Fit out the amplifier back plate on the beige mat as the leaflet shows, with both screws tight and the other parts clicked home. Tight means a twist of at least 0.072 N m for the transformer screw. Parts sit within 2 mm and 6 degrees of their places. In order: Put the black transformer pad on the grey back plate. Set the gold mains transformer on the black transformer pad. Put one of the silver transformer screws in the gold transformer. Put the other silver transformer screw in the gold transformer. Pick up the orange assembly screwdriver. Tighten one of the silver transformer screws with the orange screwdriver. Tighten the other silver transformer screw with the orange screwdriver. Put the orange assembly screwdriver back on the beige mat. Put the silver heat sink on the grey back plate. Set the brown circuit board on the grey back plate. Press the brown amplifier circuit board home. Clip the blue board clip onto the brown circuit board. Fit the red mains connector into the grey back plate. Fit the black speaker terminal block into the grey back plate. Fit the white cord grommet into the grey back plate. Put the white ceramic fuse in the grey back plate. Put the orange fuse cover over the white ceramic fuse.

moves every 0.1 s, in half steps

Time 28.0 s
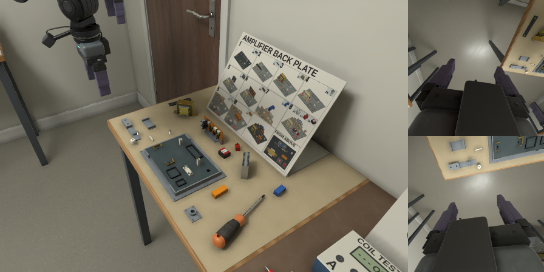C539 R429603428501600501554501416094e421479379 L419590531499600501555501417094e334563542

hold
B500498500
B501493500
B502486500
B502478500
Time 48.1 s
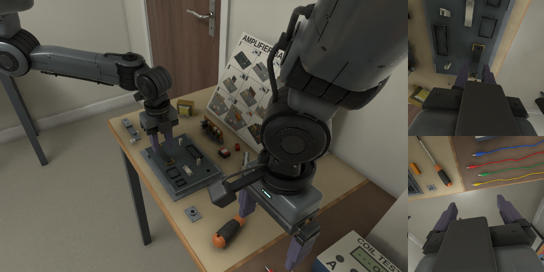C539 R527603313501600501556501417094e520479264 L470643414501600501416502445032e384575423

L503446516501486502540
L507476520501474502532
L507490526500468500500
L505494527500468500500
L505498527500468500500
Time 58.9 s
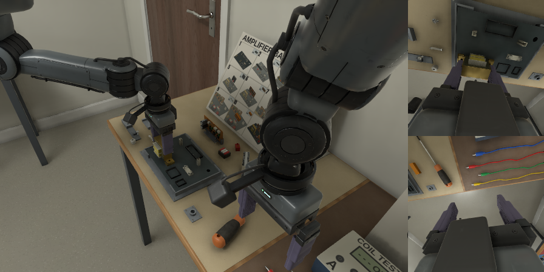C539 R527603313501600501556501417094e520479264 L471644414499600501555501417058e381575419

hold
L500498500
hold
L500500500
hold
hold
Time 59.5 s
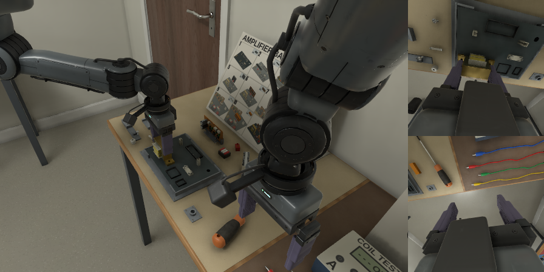C539 R527603313501600501556501417094e520479264 L471644414499600501555501417058e381575419

L500500500
hold
hold
L503498500
L501500502
hold
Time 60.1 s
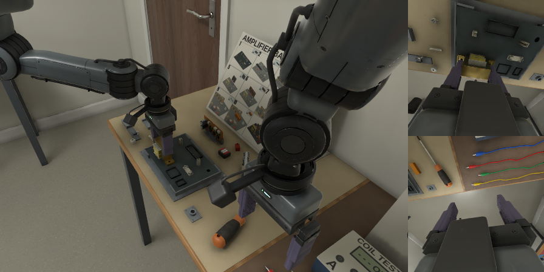C539 R527603313501600501556501417094e520479264 L471645414498600501555501417058e382575419

hold
L500502500
hold
L501504502
L500496500
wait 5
L501500502500500500514
hold
hold
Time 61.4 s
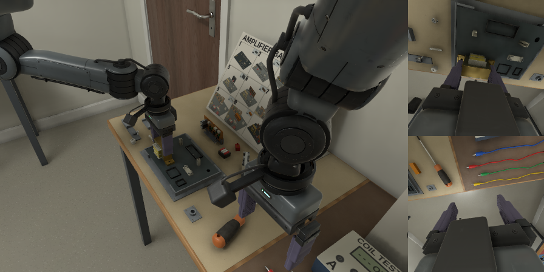C539 R527603313501600501556501417094e520479264 L471645414498600501555501417058e382575419

hold
hold
hold
hold
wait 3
L500486500
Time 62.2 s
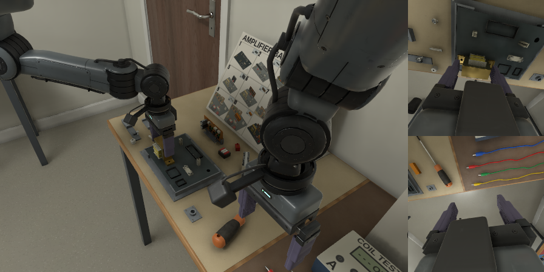C539 R527603313501600501556501417094e520479264 L471645414499600501555501417072e382575419

L501470502500500500460
L502462506500504500460
L501464510500510500460
L500478518500520500500
L500494524500528500500
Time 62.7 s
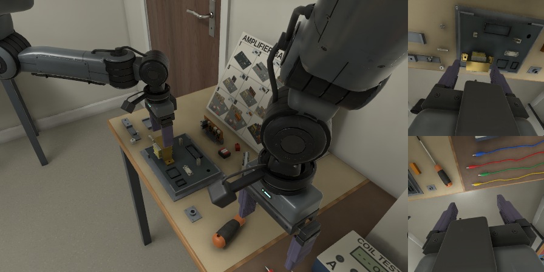C539 R527603313501600501556501417094e520479264 L471636416499600501548501412072e380575420

L501500528500530500500
L501502531500530500460
L501504534501530502474
L498504534501532502500
L498502534500532500500
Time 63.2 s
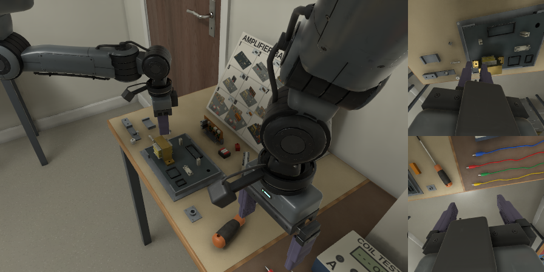C539 R527603313501600501556501417094e520479264 L471637425499600501520502402022e381575419

L498502531500530500500
L498502531500530500500
L499500533500530500500
L499500533500530500500
L499502533500530500500
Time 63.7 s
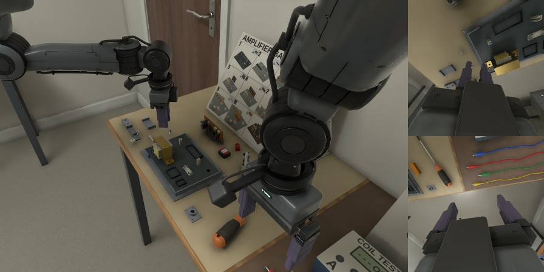C539 R527603313501600501556501417094e520479264 L470637434499600501490501401022e382575418

L498504534500530500500
L499502535500532500500
L499502533500532500500
L501506528500528500500
L500524524500520500500
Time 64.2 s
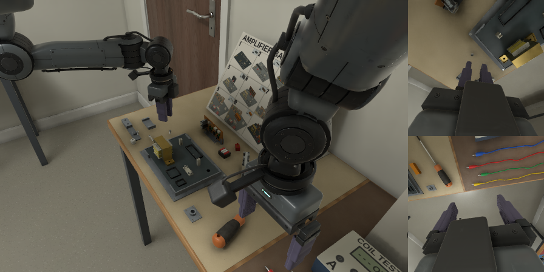C539 R527603313501600501556501417094e520479264 L470638443499600501461501408022e385576419

L500540518500514500500
L499552511
L500556503
L498548501
L500536503
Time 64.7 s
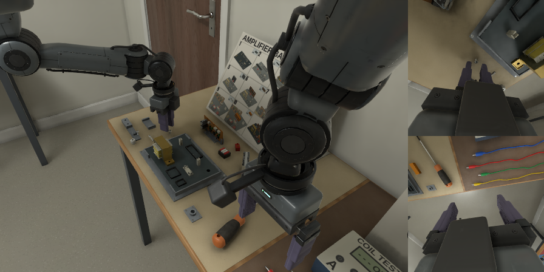C539 R527603313501600501556501417094e520479264 L470652446499600501456501410022e387575425

L500520500
L500506500
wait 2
L500498500500500500497
L502498499500500500496
L502498499
